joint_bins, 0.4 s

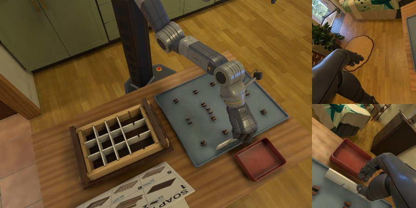R joints 6 44 18 56 -20 -58 11, 672 -386 82, 7 -5 -100, 86 -50 9, 11, tips 15 34 124, 24 59 125, 6 60 125, -10 40 66, -21 39 60. L joints -12 41 -4 111 -8 -115 10, 493 113 266, 0 0 -100, -100 0 0, 96, tips 15 12 123, 21 -106 124, 4 -106 125, -13 -107 122, -28 -104 102. Torso joints 671. Base. Camera 603 -761 759, -32 40 -86, 83 55 -5

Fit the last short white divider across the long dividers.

130 124 129 123 132 136 125 29 128 128 128 128 128 128 128 128 128 128 128 128 128 128 128 128 128 128 128 128 128 128 255 128 128 128 128 128 128 128 128 128 128 128 128 128 128 128 128 128 128 128
